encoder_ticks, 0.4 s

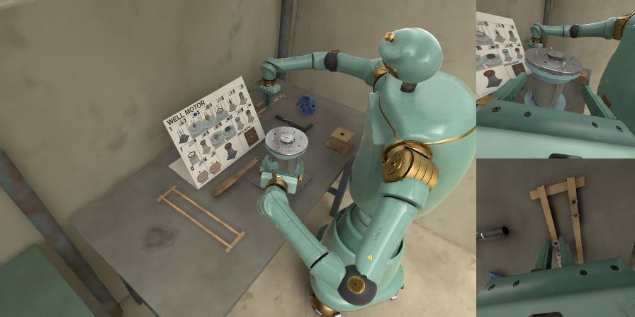R joints 76 55 -74 66 -130 97 -83, 555 -460 23, 0 0 -100, 90 -44 0, 15. L joints 36 58 -36 116 153 -61 122, 407 119 199, -3 -99 -14, -100 3 0, 108. Torso joints 279. Base. Camera 374 871 952, 18 -69 -70, -97 -24 -1
2914,2670,1200,2794,567,3152,1098,15,2456,2707,1635,3372,3783,1350,3433,108,279,0,0,2048

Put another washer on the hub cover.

2941,2693,1194,2837,561,3188,1103,13,2456,2707,1635,3372,3783,1350,3432,108,279,0,0,2048
